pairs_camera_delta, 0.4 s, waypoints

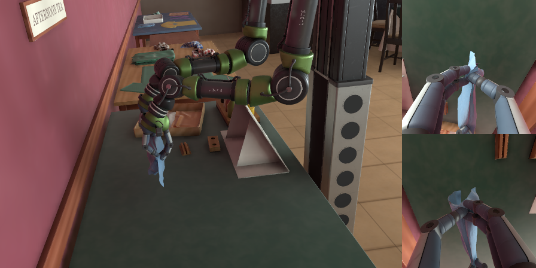R -171 -9 1399, 8 90 43, 98 -15 13, 0, tips 0 -11 142, 12 -2 146, -12 -6 143. L -135 68 1231, 8 90 43, -98 15 -13, 0, tips 0 7 143, 12 -6 145, -12 -6 145. Base. Camera 743, -7 -90 -42

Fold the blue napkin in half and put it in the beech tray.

R: rotation rx=+0.3 ry=+0.7 rz=-0.4 thumb thumb_x=+0 thumb_y=+11 thumb_z=-5 index index_x=+0 index_y=-13 index_z=-7 middle middle_x=+0 middle_y=-6 middle_z=-4 | L: position x=+0 y=+0 z=+1 rotation rx=+0.0 ry=+0.4 rz=+0.2 thumb thumb_x=+0 thumb_y=-13 thumb_z=-7 index index_x=+0 index_y=+12 index_z=-6 middle middle_x=+0 middle_y=+9 middle_z=-4 | base forward=+0 left=-42 turn_left=+0.0
